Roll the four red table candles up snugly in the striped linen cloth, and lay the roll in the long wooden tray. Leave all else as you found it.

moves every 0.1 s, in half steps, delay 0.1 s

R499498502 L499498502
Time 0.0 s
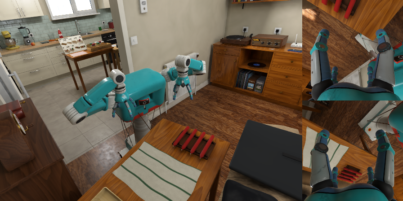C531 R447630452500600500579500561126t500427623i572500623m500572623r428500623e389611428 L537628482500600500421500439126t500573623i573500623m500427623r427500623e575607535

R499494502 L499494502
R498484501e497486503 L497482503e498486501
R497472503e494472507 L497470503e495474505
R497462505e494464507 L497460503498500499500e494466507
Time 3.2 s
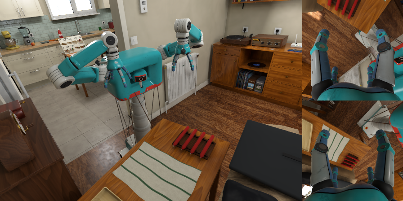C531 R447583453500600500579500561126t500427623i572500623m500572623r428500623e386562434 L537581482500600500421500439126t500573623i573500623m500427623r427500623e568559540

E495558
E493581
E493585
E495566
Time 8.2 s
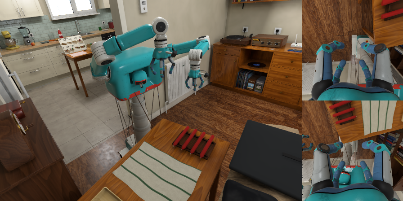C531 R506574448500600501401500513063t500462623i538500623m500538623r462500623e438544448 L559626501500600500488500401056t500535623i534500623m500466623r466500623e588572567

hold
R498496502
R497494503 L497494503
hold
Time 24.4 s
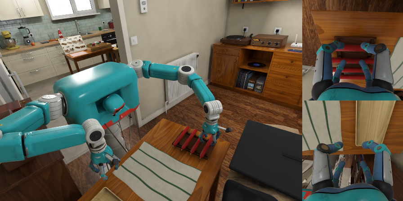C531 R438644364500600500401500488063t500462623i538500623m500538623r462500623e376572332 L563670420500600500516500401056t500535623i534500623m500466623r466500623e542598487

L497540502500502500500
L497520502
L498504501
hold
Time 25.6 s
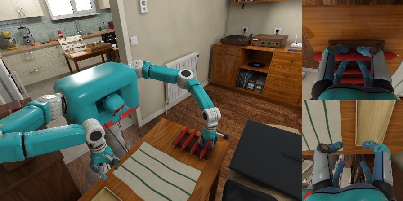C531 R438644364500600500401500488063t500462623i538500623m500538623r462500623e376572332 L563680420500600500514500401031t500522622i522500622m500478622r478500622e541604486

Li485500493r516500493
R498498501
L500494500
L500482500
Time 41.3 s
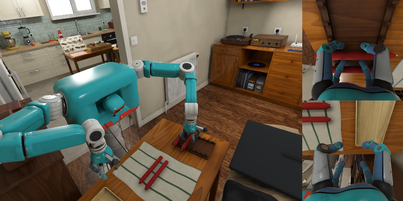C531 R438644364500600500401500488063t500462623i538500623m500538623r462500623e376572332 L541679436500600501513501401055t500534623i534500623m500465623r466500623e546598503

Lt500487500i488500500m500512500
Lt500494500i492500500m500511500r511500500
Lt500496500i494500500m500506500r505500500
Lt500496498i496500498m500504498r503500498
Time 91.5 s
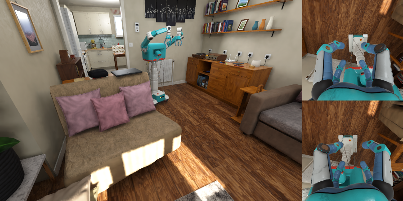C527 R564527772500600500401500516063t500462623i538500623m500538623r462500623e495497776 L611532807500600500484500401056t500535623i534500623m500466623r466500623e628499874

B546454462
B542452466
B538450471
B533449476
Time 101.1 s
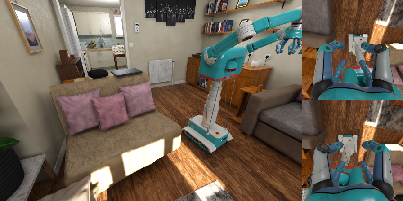C527 R718527468500600500403500525063t500462623i538500623m500538623r462500623e650497479 L768532497500600501474501403056t500535623i534500623m500466623r466500623e793499562

hold
hold
hold
hold
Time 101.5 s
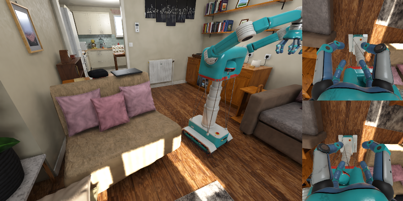C527 R718527468500600500403500525063t500462623i538500623m500538623r462500623e650497479 L768532497500600501474501403056t500535623i534500623m500466623r466500623e793499562

hold
hold
R501498502 L499498502
R501504502e501510498 L499504502e502510499
R499512502e501520496 L501512502e503520497
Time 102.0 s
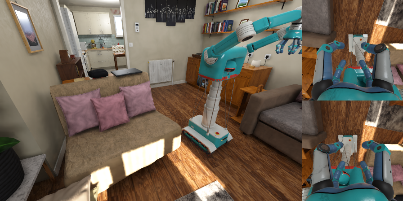C527 R718527468500600500403500525063t500462623i538500623m500538623r462500623e650497479 L768532497500600501474501403056t500535623i534500623m500466623r466500623e793499562

R499520502e500528494 L501520502e505528497
R498524501e500532494 L499524502e505532497
R498528501e502538493 L499528502e505538495
R501534502e502544493 L501536502e505544495
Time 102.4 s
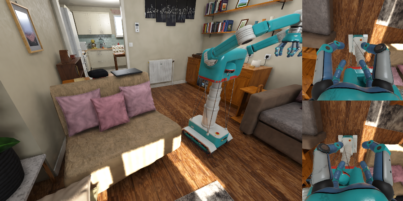C527 R718532468500600500403500525063t500462623i538500623m500538623r462500623e650502478 L768536497500600501474500403056t500535623i534500623m500466623r466500623e794505561

R501542502e502548491 L500542500e507550494
R501548502e499550490 L500548500e509552494
R498550501e499552488 L499550502e511552495
R498546501e499550488 L499546502e509550496
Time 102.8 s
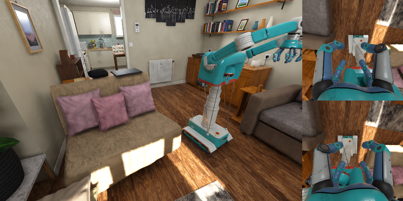C527 R718541468500600500403500525063t500462623i538500623m500538623r462500623e650513476 L768545497500600501474500403056t500535623i534500623m500466623r466500623e795516560

R499540502e502546491 L499540502e507546494
R499538502e502546491 L498538501e507548494
R499540502e502548491 L499540502e506548492
R500540500e504548491 L501540502e507548494
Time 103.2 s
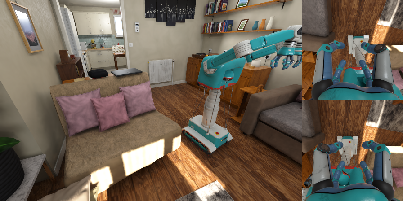C527 R718553467500600500403500525063t500462623i538500623m500538623r462500623e650524474 L768557497500600501474500403056t500535623i534500623m500466623r466500623e797527559

R500544500502500501500e503550489 L500542500501500502500e509550494
R499540502e501546489 L498540501e506546492
R499536502500500500500e499544490 L498538501e506544492
R499534502e499542490 L499534502e506542492
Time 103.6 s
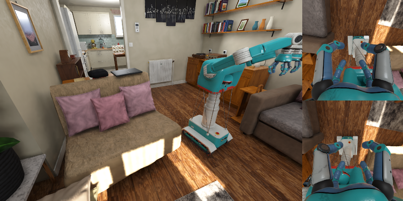C527 R718563467499600501403499525063t500462623i538500623m500538623r462500623e651534471 L768567497499600501474501403056t500535623i534500623m500466623r466500623e799537558

R498536501e499542490 L501534502e507542494
R498540501e501546489 L501540502e506546492
R500542500e503550487 L498544501502500499500e508550492
R501536502e503546489 L498538501e506546490
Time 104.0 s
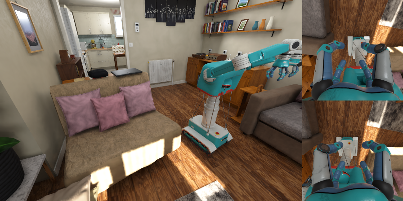C527 R718571467500600501403499525063t500462623i538500623m500538623r462500623e651544469 L768576497499600501475501403056t500535623i534500623m500466623r466500623e801547557

R499538502e501544489 L498536501e508546492
R499538502e501546487 L499538502e511546493
R500536500e503544489 L501538502e511544493
R500536500e503544489 L501536502e509544494
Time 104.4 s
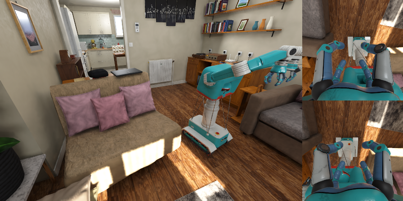C527 R718581467500600501403499525063t500462623i538500623m500538623r462500623e651554466 L768585497499600502475501403056t500535623i534500623m500466623r466500623e803557555

R499540502e503548487 L499538502e510548491
R499538502e503546487 L498538501e510546491
R499534502e503542489 L498536501e508544492
R499536502e505546486 L499536502e510546491
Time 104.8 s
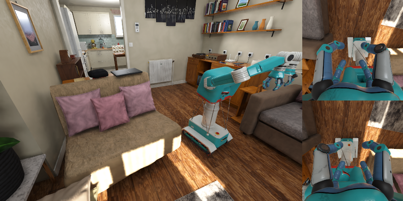C527 R718589467499600501403499525063t500462623i538500623m500538623r462500623e652564464 L768593497499600502475501403056t500535623i534500623m500466623r466500623e805567553

R500538500e505546486 L501536502e510546491
R500534500e505542488 L500534500e508544492
R499538502e505546486 L499538502e510548489
R499536502e505546486 L499536502e510546489
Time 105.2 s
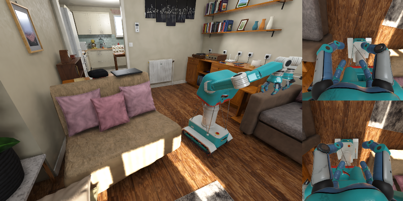C527 R718597467500600501403499525063t500462623i538500623m500538623r462500623e652574461 L769601497499600502475501403056t500535623i534500623m500466623r466500623e807577551

R498536501e505546486 L501536502e510546489
R499538502e505548486 L499538502e510548489
R501542502e506552484 L498542501e511552487
R499536502e507548486 L498536501e509548487
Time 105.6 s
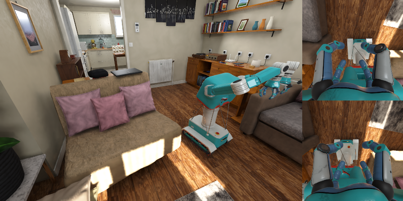C527 R718607467500600501403499525063t500462623i538500623m500538623r462500623e653584458 L768612497499600502475501403056t500535623i534500623m500466623r466500623e809587549

R499534502e505546486 L499534502e509548487
R499536502e507548486 L499536502e511550487
R499536502e505544486 L501536502e510546489
R499530502e503540489 L499530502e508542490
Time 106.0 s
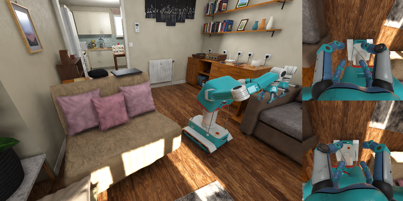C527 R718616467500600501403499525063t500462623i538500623m500538623r462500623e655595455 L768620497499600502474501403056t500535623i534500623m500466623r466500623e811598546

R499526502e506538490 L499526502e506540490
R499520502e504530493 L499520502e506530492
R497512503e502520493 L499512504498500499500e505520495
R497506505e499510496 L497506505e504510499
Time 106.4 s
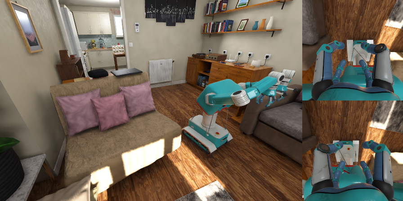C527 R718623467499600501403499525063t500462623i538500623m500538623r462500623e656602453 L768627497499600502475501403056t500535623i534500623m500466623r466500623e812606544

R499504502e499506498 L499504502
R500500500500500500500
hold
hold
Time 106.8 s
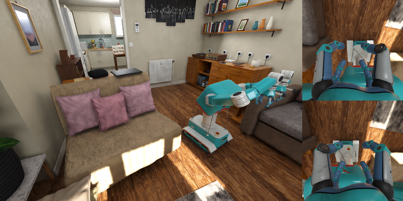C527 R718624468500600501403499525063t500462623i538500623m500538623r462500623e656603452 L768628498500600501475500403056t500535623i534500623m500466623r466500623e813607544

hold
R480538493501492502500t500497500i504500500m500504500r496500500e464506491
R459576486503482503500t500496500e430508485
R449588478503480505500t500494500i506500500m500506500r494500500e424510487
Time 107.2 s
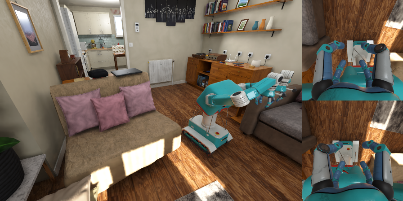C527 R717624468500600500403500524063t500462623i538500623m500538623r462500623e653604452 L768628498500600500475500403056t500535623i534500623m500466623r466500623e813608544

R453584477503480505500t500496500i504500500m500504500r496500500e438524485
R452584475505480505500t500494500i507500500m500507500r493500500e448538483
R450584476506480507500t500497500i504500500m500504500r496500500
R449582478503480505500t500493500i507500500m500507500r493500500
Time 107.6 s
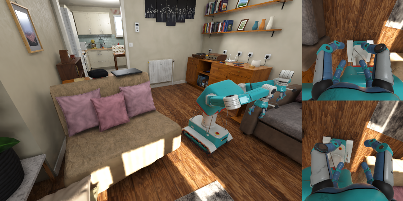C527 R705646462495600503400495507076t500455623i545500623m500545623r455500623e638609448 L768628498500600501475500403056t500535623i534500623m500466623r466500623e813608544

R451582480503480505500t500496500i504500500m500504500r496500500
R451582480503482505500t500492500i508500500m500508500r492500500 L498498501
R449582480503482505500t500497500i504500500m500504500r496500500
R449582478503480505500t500493500i508500500m500508500r492500500
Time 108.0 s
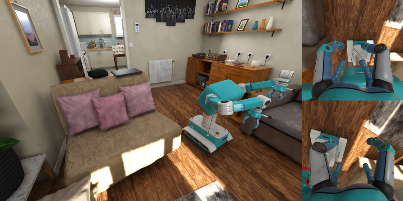C527 R695665457490599505401491492089t500448623i551500623m500551623r449500623e628618446 L768628498500600500475500403056t500535623i534500623m500466623r466500623e813608544

R451584478505480505500t500498500i503500500m500503500r497500500e461532502
R451584478505480505500t500492500i508500500m500508500r492500500
R451584478503480505500t500498500i502500500m500502500r498500500
R449584480503480505500t500492500i508500500m500508500r492500500
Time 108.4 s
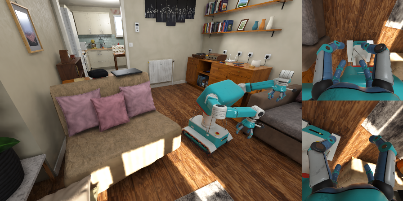C527 R683684452485599507404487477102t500442623i558500623m500558623r442500623e619626446 L768628498500600500475500403056t500535623i534500623m500466623r466500623e813608544

R447584481503480505500t500498500i502500500m500502500r498500500
R449584478503480505500t500492500i508500500m500508500r492500500
R451586478503482505500t500498500i503500500m500503500r497500500
R450588482504484507500t500492500i509500500m500509500r491500500e490528503
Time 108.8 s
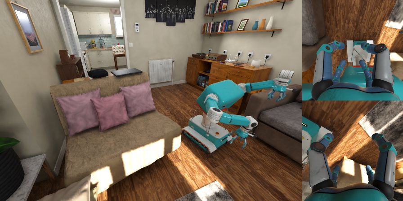C527 R672704447480598507409484462115t500436623i564500624m500564624r436500624e612634447 L768628498500600500475500403056t500535623i534500623m500466623r466500623e813608544

R447586487503484510500
R446580498503488512500
R443578511505494513500
R441574518504498515500
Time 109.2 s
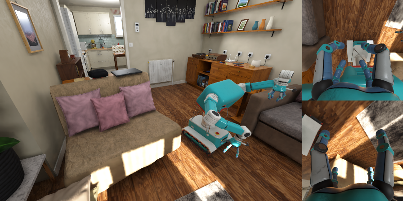C527 R660723445472596508415479451126t500428623i573500623m500573623r427500623e610640447 L768628498500600500475500403056t500535623i534500623m500466623r466500623e813607544

R438572522505500517500
R437570527505500517500
R435570527505500517500
R434570525505500517500e506538500
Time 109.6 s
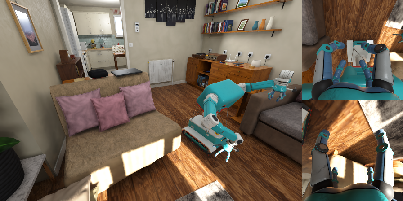C527 R646740449460591511419471449126t500428623i573500623m500573623r427500624e609649448 L768628498500600501475500403056t500535623i534500623m500466623r466500623e813607544

R436572525505500517500
R438572524505500517500
R436572525505500517500
R434574525505500517500
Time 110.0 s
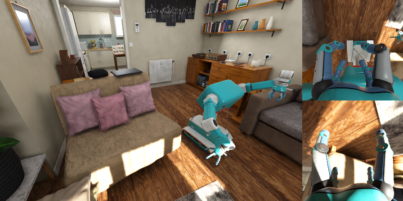C527 R632756455448584515424462448126t500428623i573500624m500573624r427500624e610658449 L768628498500600501475500403056t500535623i534500623m500466623r466500623e813608543

R440568524505500517500
R464540513
hold
R498498501
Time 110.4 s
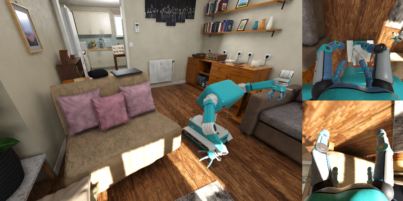C527 R620770460439577518428455446126t500428623i573500624m500573624r427500624e612668451 L768628498500600501475500403056t500535623i534500623m500466623r466500623e813608543

hold
R496500501501498502500
R479510499499494504500
R460524498500490506500
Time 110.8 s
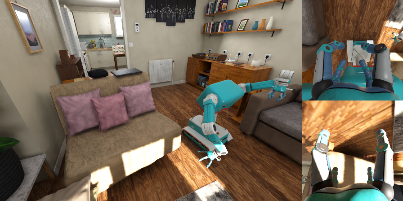C527 R619770460438577517429455446126t500428623i573500624m500573624r427500624e612669451 L768628498500600501475500403056t500535623i534500623m500466623r466500623e813608543

R452530500500488506500
R451530500500486506500
R451530500502486506500
R451530500502486506500
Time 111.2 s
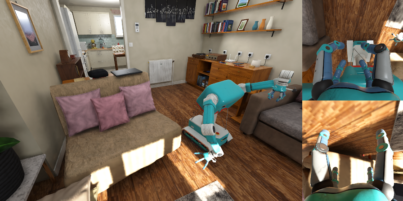C527 R610777459433574511436451440126t500428623i573500624m500573624r427500624e611673453 L768628498500600501475500403056t500535623i534500623m500466623r466500623e813608543

R450528499500488506500
R450528499500488506500
R448530497500486506500
R448530499500486506500
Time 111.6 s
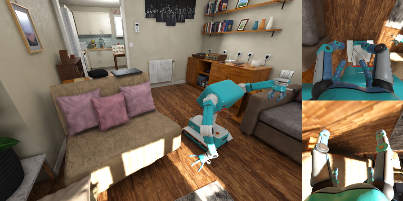C527 R598784459429570505445449434126t500428623i573500624m500573624r427500624e610678456 L768628498500600501475500403056t500535623i534500623m500466623r466500623e813608543

R450530499500486506500
R452530498500486506500
R450530499500488506500
R448530499500488506500
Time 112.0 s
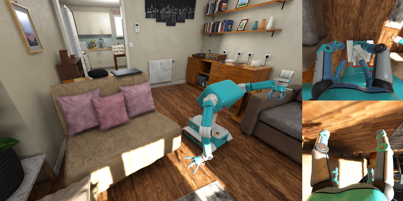C527 R587791458425566498455446429126t500428623i573500624m500573624r427500624e610685460 L768628498500600501475500403056t500535623i534500623m500466623r466500623e813608543

R450530499500486506500
R456526497502488506500
R472514497501492504500
hold
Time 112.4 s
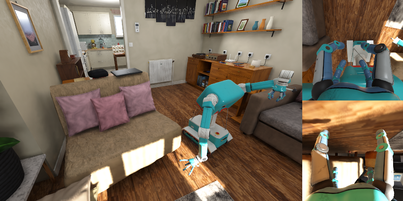C527 R576798457422563491464445425126t500428623i573500624m500573624r427500624e610692465 L768628498500600501475500403056t500535623i534500623m500466623r466500623e813608543

R500498500
hold
hold
hold
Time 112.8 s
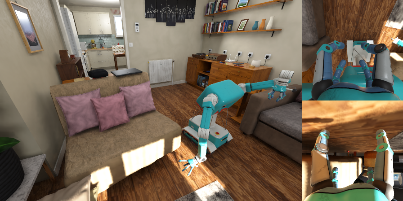C527 R575798457422562490466445424126t500428623i573500624m500573624r427500624e610693466 L768628498500600501475500403056t500535623i534500623m500466623r466500623e813608543

R533464502500506492500e498460469
R566432501498510484500
R576420497497512482500
R574424497499514482500
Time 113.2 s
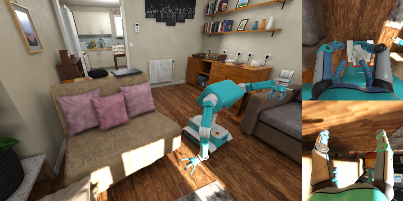C527 R582791457426567492460446426126t500428623i573500624m500573624r427500624e609684460 L768628498500600501475500403056t500535623i534500623m500466623r466500623e813608543

R578422496501514481500
R578422498501512481500
R578424496499512482500
R578424496500512484500
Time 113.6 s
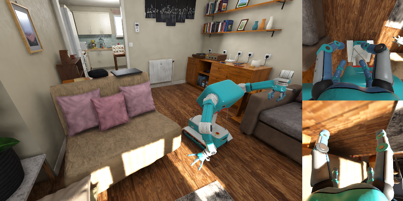C527 R597777457434576498447452430126t500428623i573500624m500573624r427500624e605667454 L768628498500600501475500403056t500535623i534500623m500466623r466500623e813608543

R580422498500514484500
R580422498499514482500
R580424498499512482500
R581424500499512482500
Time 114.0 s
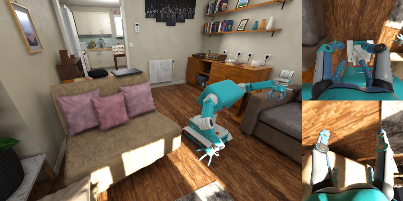C527 R617759456447585504433461436126t500428623i573500624m500573624r427500624e602655452 L768628498500600501475501403056t500535623i534500623m500466623r466500623e813608543

R577422501498514484500
R575420501496518485500t500504500i495500500m500495500r505500500e505458495
R573418504496520486500t500505501i492500502m500492502r508500502
R570416507495522489500t500514504i478500505m500478505r522500505
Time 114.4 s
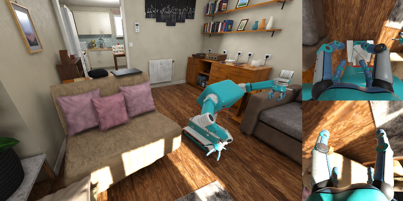C527 R633744456458590507424469443126t500428623i573500624m500573624r427500624e602645451 L768628498500600501475501403056t500535623i534500623m500466623r466500623e813608543

R569418511493522489500t500503499i498500499m500498499r502500499
R568420513493522489500t500504498i498500497m500498497r502500497
R568420513494524491500t500501499i501500499m500501499r499500499
R568420513494524491500t500513501i481500501m500481501r519500501
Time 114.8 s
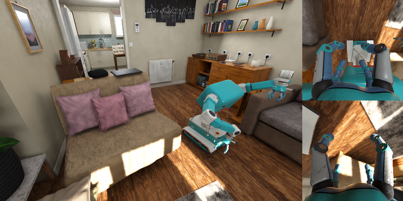C527 R649727458468594509413474458109t500437625i560500626m500560626r440500626e604639450 L768628498500600501475500403056t500535623i534500623m500466623r466500623e813608543

R569418517493524489500t500503500i499500499m500499499r501500499e529472491
R567416518493524489500t500502499i499500498m500499498r501500498e529468491
R569416513493522489500t500499498e534472489
R570420509493522489500t500505499i496500499m500496499r504500499e543474489
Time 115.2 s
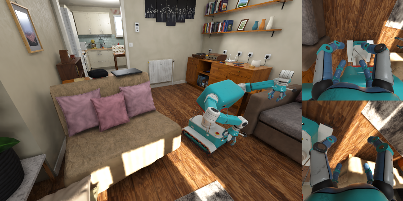C527 R666707462478597508404480479098t500443624i555500625m500555625r445500625e610633448 L768628498500600500475500403056t500535623i534500623m500466623r466500623e813608544

R570418509493524489500t500504499i497500499m500497499r503500499
R567414511493524489500t500505500i494500500m500494500r506500500
R566414514493524489500i496500500m500496500r504500500
R566414514493522489500t500507500i492500500m500492500r508500500
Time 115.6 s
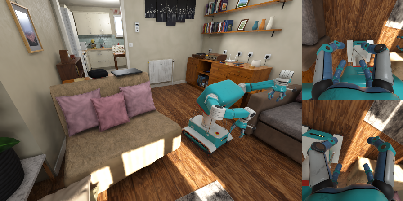C527 R682689464487599506401487497090t500448623i552500623m500552623r448500623e618626446 L768628498500600501475500403056t500535623i534500623m500466623r466500623e813608543

R567414511493522489500t500509500i496500500m500496500r504500500
R565416512494524491500t500509500i493500500m500493500r507500500e552458503
R566418514493524489500t500507500
R561422513493520489500i495500500m500495500r505500500
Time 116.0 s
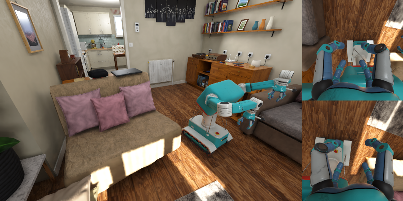C527 R695673466494600503401494513077t500456623i546500623m500546623r454500623e630618445 L768628498500600501475500403056t500535623i534500623m500466623r466500623e813608543

R537450509497512495500t500503500i495500500m500495500r505500500
Rt500508499i488500498m500488498r512500498
Rt500501500i497500500m500497500r503500500
hold
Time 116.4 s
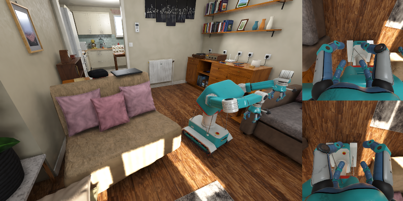C527 R706660468500600500403500525061t500463623i538500623m500538623r462500623e637613447 L768628498500600501475500403056t500535623i534500623m500466623r466500623e813608543

hold
Ri502500500m500502500r498500500
R501496502 L501494502
R501488502e501496502 L499488502e499490504
